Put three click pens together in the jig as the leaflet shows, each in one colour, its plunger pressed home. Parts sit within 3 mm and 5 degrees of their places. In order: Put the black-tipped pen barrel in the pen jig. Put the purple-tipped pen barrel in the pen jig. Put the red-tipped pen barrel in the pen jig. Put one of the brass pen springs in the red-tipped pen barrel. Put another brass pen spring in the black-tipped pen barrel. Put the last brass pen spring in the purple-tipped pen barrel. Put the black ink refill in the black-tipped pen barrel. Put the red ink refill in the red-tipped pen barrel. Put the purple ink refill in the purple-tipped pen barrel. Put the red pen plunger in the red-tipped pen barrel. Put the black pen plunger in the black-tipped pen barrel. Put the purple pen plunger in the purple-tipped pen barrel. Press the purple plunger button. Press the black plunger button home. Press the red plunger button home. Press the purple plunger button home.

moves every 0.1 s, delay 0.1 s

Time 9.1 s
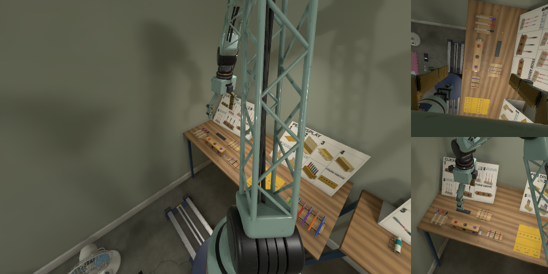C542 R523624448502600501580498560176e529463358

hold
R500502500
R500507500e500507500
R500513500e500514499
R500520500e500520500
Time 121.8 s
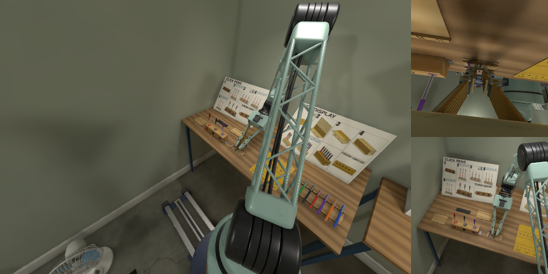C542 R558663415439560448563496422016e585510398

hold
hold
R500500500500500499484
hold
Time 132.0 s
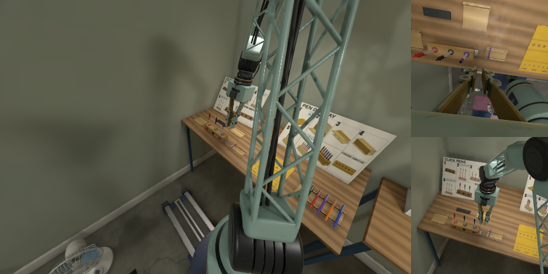C542 R539625423483597484561498421016e541458349

R513524499488501514500
R512525499488501514500
R512525499488500514500
R512524499489500514500
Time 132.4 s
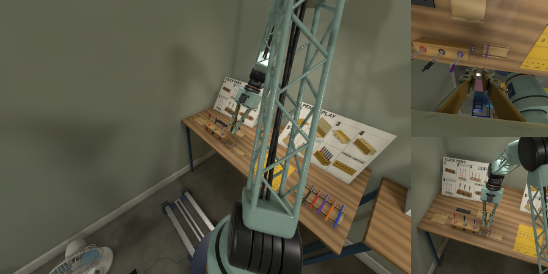C542 R545636423464588468561497421016e554471367

R512524499489500514500
R513524499489500514500
R513525499489500513500
R511524498490500511500
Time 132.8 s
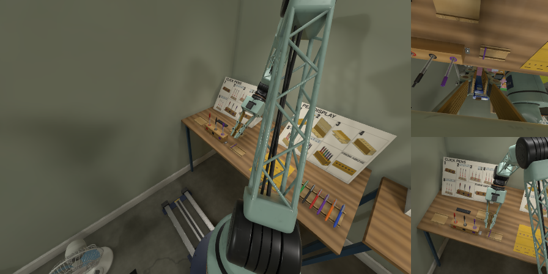C542 R550646422448573455562496422016e568488385

R507521499493500509500
R504518499496501506500
R502517499498501503500
R500516499499500501500
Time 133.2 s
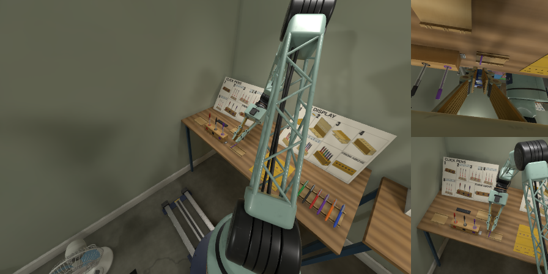C542 R553655422440562449562496422016e578505397

R499515499
R499513499
R499511499
R499509500
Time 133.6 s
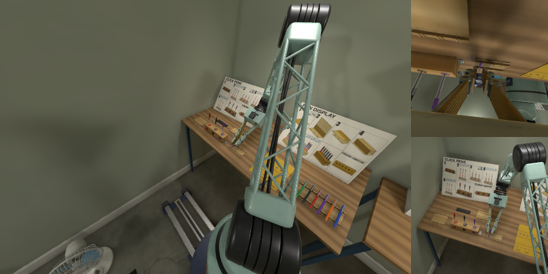C542 R552662421440561448563496422016e580510400

R500505500
R500502500
hold
hold
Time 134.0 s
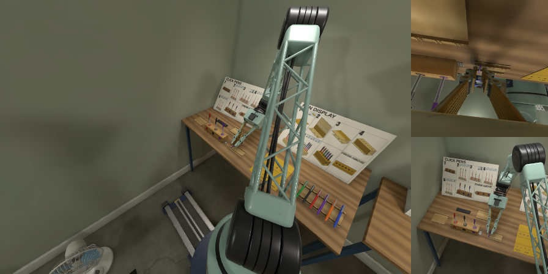C542 R552664421440561448563496422016e580512401

hold
R500500500500500500484
hold
hold
hold
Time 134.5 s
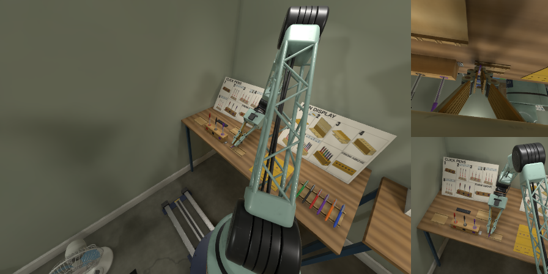C542 R552664421440561448563496422005e580511401

hold
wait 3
R500498500
R500494500
R500488500501500499500
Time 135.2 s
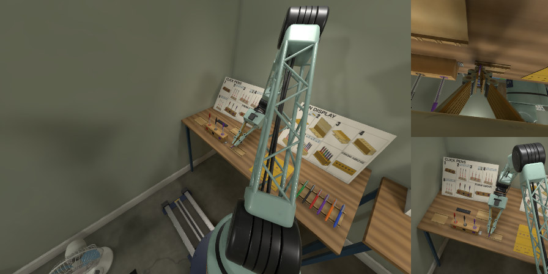C542 R552663421440561448563496422005e580511401

R499482500501500498500
R497476500503500496500
R496472501505500493500
R495469502508499490500
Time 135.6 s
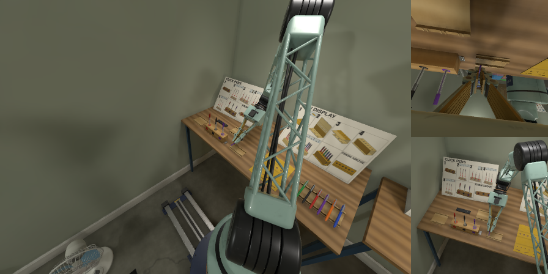C542 R552656421441564450562496422005e577504396

R494467503510499487500
R493466503511499486500
R493467503512500486500
R493467503512500486500
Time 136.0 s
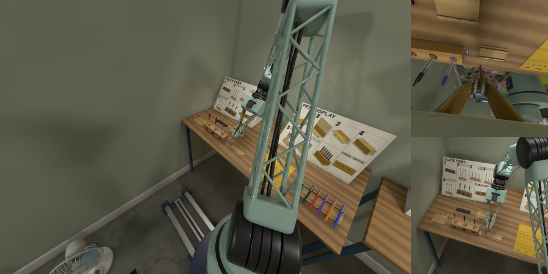C542 R549642423454579460562496422005e566483381

R493467502511500486500
R492468503511500485500
R492472504511500485500
R491478504511500485500
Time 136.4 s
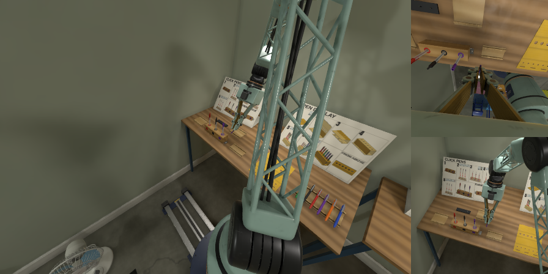C542 R546628424471592475561497421005e552465360

R490484505511500486500
R488489506512499486500
R488493507512499485500
R487495507512500485500
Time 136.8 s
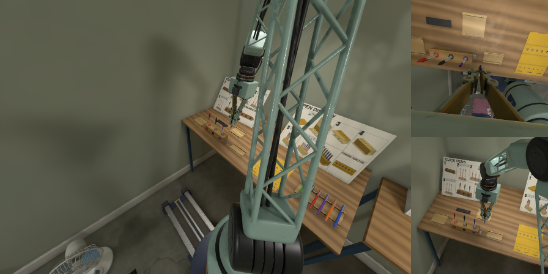C542 R542620426492599490561497420005e540456344

R487495507512500486500
R487494507512500486500
R488495507512500486500
R488496506512500486500
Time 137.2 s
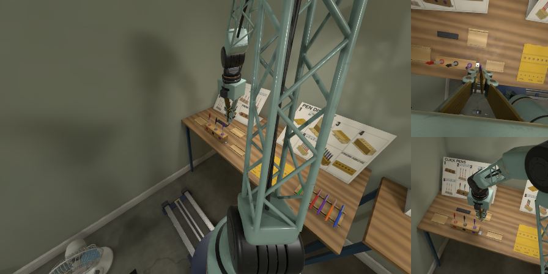C542 R536617428513599507560498420005e530452335

R488496506511500486500
R488496507511500486500
R489496507511500486500
R489497507510500487500
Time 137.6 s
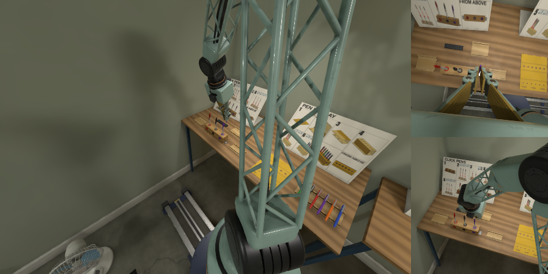C542 R531615431532592523560499420005e521451332

R490498507509500488500
R492502506508500491500
R495505503506500494500
R498508501503499496500
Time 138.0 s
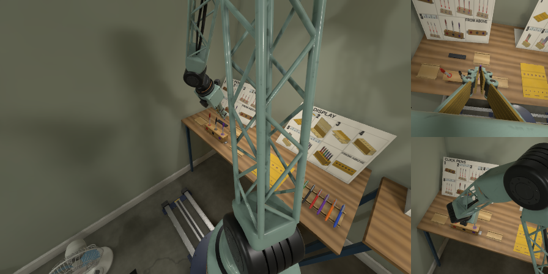C542 R526614433546582534559500420005e512453334

R500510501
R500511500500500500500
R500510499
R500508500
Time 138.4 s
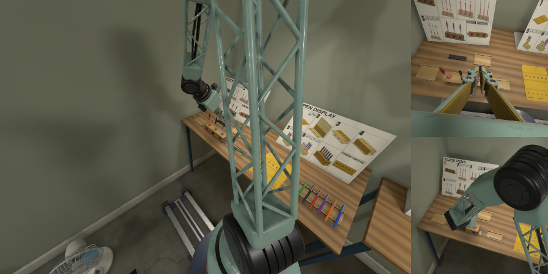C542 R525618434549579537560500420005e508455339

R500505500
R500503500
hold
hold
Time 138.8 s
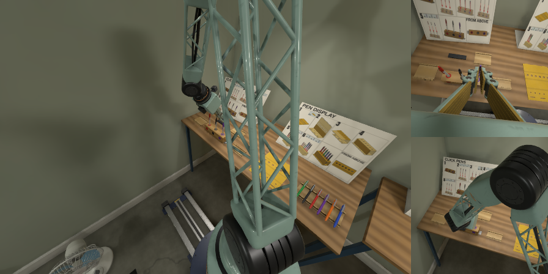C542 R525620434549579537560500420005e508456341

hold
R500501500
hold
R500502500
R500502500
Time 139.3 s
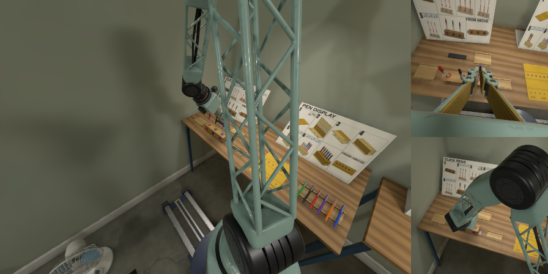C542 R525620434549579537560500420005e508456341

R500503500
R500503500
hold
hold
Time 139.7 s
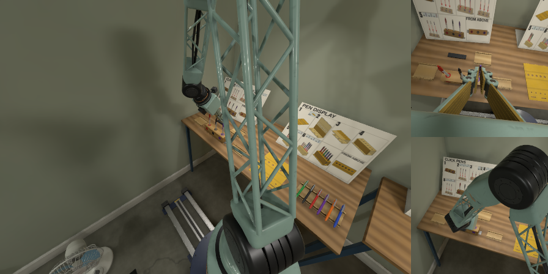C542 R525621434549579537560500420005e507457342

hold
R500501500
R500503500
R500505500
R500506500
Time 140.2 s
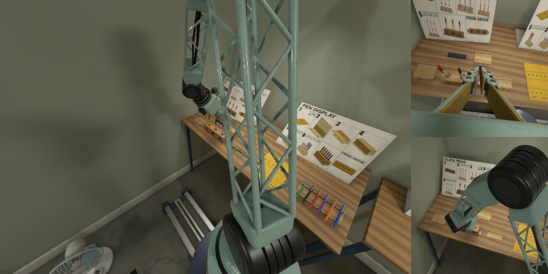C542 R525622434549579537560500420005e507457342

R500507500
R500507500
R500506500
R500505500
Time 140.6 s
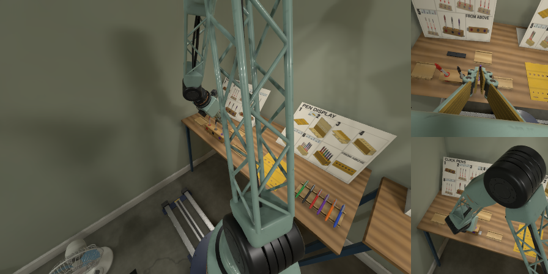C542 R526625434549579536560500420005e506458345

R500505500
R500504500
hold
hold
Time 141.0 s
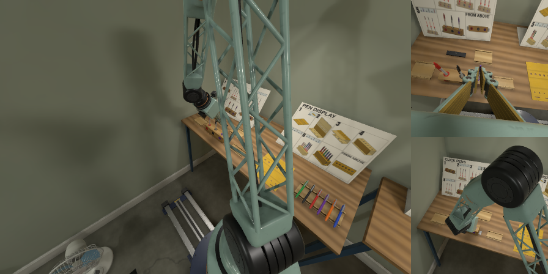C542 R526627434549579537560500420005e505459347

hold
R500500500500500500514
R500500500500500500508
hold
hold
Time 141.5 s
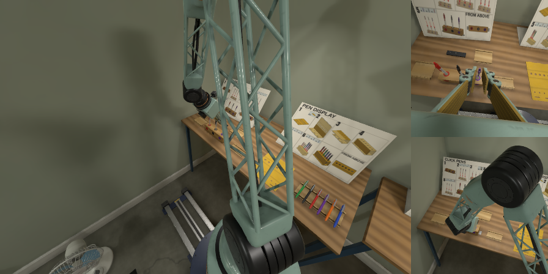C542 R526627434549579537560500420020e505459347

hold
hold
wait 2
R499498500
R498495499
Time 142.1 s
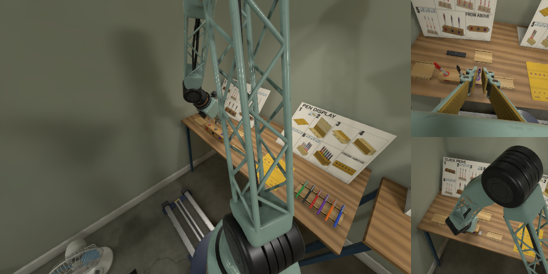C542 R526627434549579537560500420014e505459347

R497489497
R496485497500500500486
R496485497499500502500
R497488498497500503500
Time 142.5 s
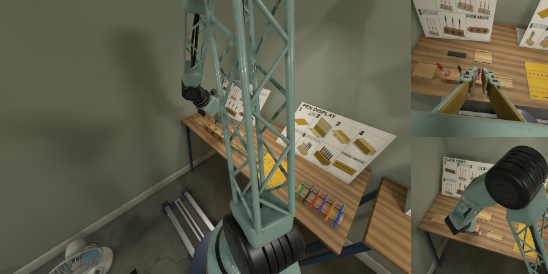C542 R524623433549579537560500420014e506457343

R501492499494500507500
R503496501491500510500
R506499504490500512500
R505501505490500513500
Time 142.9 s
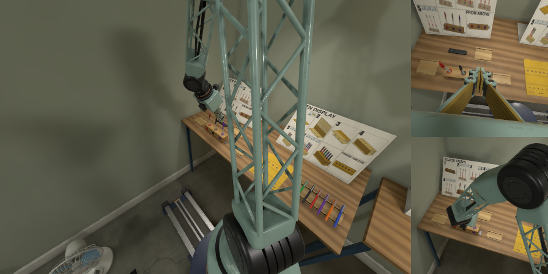C542 R524619432542586530560499420000e512454338

R506500505490500513500
R506500505490500513500
R506501505490500513500
R506501505489500513500
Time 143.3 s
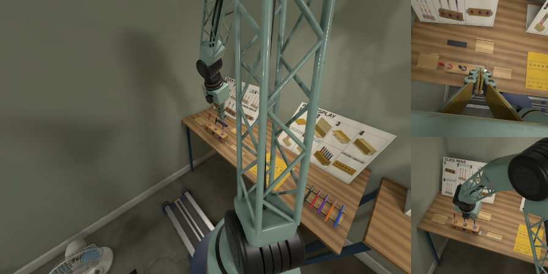C542 R527620435525595517560498420000e521453339

R506501505490500513500
R506502505490500513500
R505504503492500511500
R502507503495500507500
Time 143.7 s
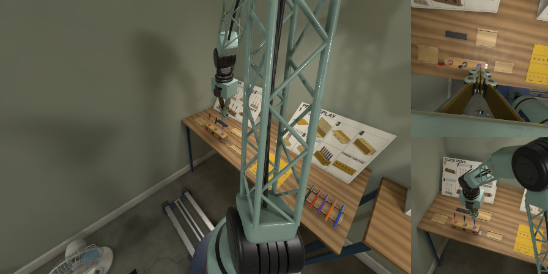C542 R530620437508600503561498420000e528456345

R501508500498501503500
R501508500
R500506499500500500500
R499505499
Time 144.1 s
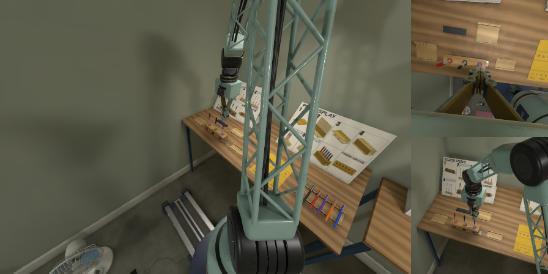C542 R531623438501600498560498420000e531458350

R500505500
R500503500
R500503500
hold
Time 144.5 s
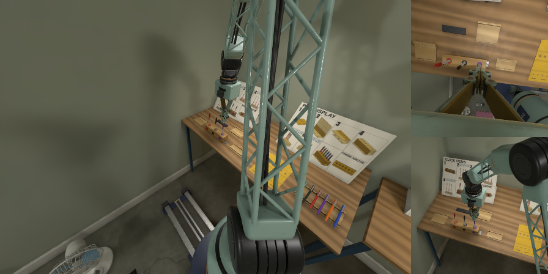C542 R530625438501600498560498420000e531459351

hold
hold
R500501500
R500502500
